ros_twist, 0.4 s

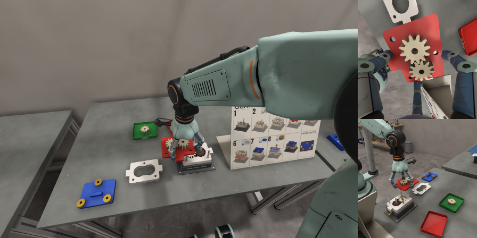R 364 84 155, 0 -1 -100, 60 -80 1, 98, tips 0 -63 146, 53 32 148, -40 23 147. Base. Camera 57 188 619, 69 -19 -70, -27 -96 0

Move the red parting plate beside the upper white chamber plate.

twist: {linear: {x: 0.002, y: 0.230, z: -0.008}, angular: {x: 0.01, y: 0.01, z: 0.04}}
gripper: {position: 0.083}
thumb: {thumb_x: 0.000, thumb_y: 0.000, thumb_z: 0.000}
index: {index_x: 0.000, index_y: 0.000, index_z: 0.000}
middle: {middle_x: 0.003, middle_y: -0.001, middle_z: -0.002}
cmd_vel: {linear: {x: 0.000, y: 0.000}, angular: {z: 0.000}}
